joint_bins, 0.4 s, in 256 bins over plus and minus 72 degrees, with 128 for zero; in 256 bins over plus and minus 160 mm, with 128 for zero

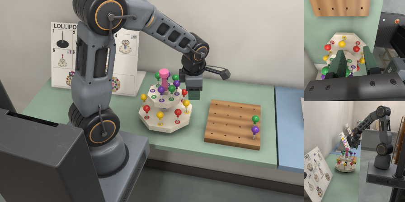R joints 37 8 126 5 41 35, 357 -210 212, 10 -1 -99, -96 -26 -10, 39. Torso joints 536. Base. Camera -426 -391 894, 68 30 -67, 35 -94 -6

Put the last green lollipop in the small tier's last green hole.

133 163 90 103 142 120 105 128 128 128 128
